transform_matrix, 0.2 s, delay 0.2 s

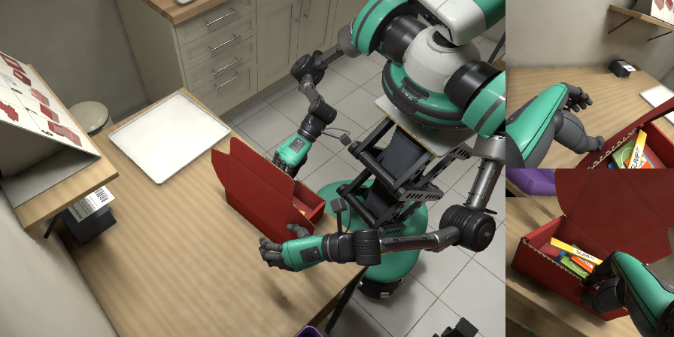R 485 -49 883, 26 6 -96, 93 24 26, 6, tips 14 31 125, 21 50 125, 4 53 125, -12 51 122, -28 53 110. L 642 123 979, 0 -78 -62, -100 1 -1, 61, tips 14 -10 125, 21 -85 126, 4 -86 125, -12 -86 121, -28 -88 109. Base. Camera 887 446 1785, -30 -52 -80, -85 53 -3
right matrix: -0.249 0.934 0.257 0.485 0.969 0.241 0.061 -0.049 -0.005 0.264 -0.965 0.883; gripper: 0.006; thumb: 0.014 0.031 0.125; index: 0.021 0.050 0.125; middle: 0.004 0.053 0.125; ring: -0.012 0.051 0.122; little: -0.028 0.053 0.110
left matrix: -0.009 -1.000 -0.002 0.642 -0.623 0.007 -0.782 0.123 0.782 -0.006 -0.623 0.979; gripper: 0.061; thumb: 0.014 -0.010 0.125; index: 0.021 -0.085 0.126; middle: 0.004 -0.086 0.125; ring: -0.012 -0.086 0.121; little: -0.028 -0.088 0.109
base: 0.000 0.000 0.000

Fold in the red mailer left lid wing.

right matrix: -0.249 0.934 0.258 0.486 0.969 0.241 0.061 -0.049 -0.005 0.265 -0.964 0.883; gripper: 0.000; thumb: 0.019 0.065 0.110; index: 0.020 0.034 0.118; middle: 0.004 0.047 0.121; ring: -0.011 0.044 0.120; little: -0.027 0.049 0.110
left matrix: -0.010 -1.000 -0.004 0.668 -0.621 0.009 -0.784 0.083 0.784 -0.005 -0.621 0.983; gripper: 0.064; thumb: 0.015 -0.006 0.125; index: 0.021 -0.086 0.126
